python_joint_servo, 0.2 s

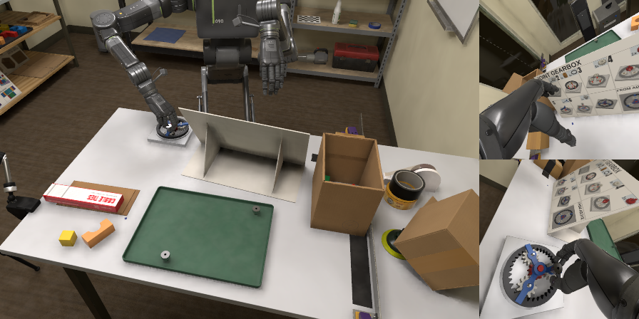R joints 72 61 -84 93 91 -42 -21, 514 -271 63, 0 0 -100, 68 73 0, 29, tips 15 24 124, 24 68 125, 7 68 125, -10 41 63, -21 39 57. L joints 70 -1 -22 79 11 -107 23, 621 82 305, 0 0 -100, -100 0 0, 96, tips 15 12 123, 21 -106 124, 4 -106 125, -13 -107 122, -28 -104 102. Torso joints 259. Base. Camera 1611 -104 871, -73 8 -67, 9 100 2
right.servo_j([1.257, 1.060, -1.473, 1.623, 1.585, -0.728, -0.363])
right.gripper.move(0.029)
right.move_thumb(0.015, 0.024, 0.124)
right.move_index(0.024, 0.068, 0.125)
right.move_middle(0.007, 0.068, 0.125)
right.move_ring(-0.010, 0.041, 0.063)
right.move_little(-0.021, 0.039, 0.057)
left.servo_j([1.229, -0.012, -0.389, 1.383, 0.187, -1.862, 0.405])
left.gripper.move(0.096)
left.move_thumb(0.015, 0.012, 0.123)
left.move_index(0.021, -0.106, 0.124)
left.move_middle(0.004, -0.106, 0.125)
left.move_ring(-0.013, -0.107, 0.122)
left.move_little(-0.028, -0.104, 0.102)
torso.move(0.259)
base.move(0.000, 0.000, 0.000)

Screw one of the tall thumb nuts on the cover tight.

right.servo_j([1.209, 0.974, -1.355, 1.435, 1.873, -0.964, -0.962])
right.move_thumb(0.015, 0.025, 0.124)
right.move_index(0.024, 0.069, 0.125)
right.move_middle(0.007, 0.069, 0.125)
right.move_ring(-0.010, 0.040, 0.066)
right.move_little(-0.021, 0.039, 0.059)
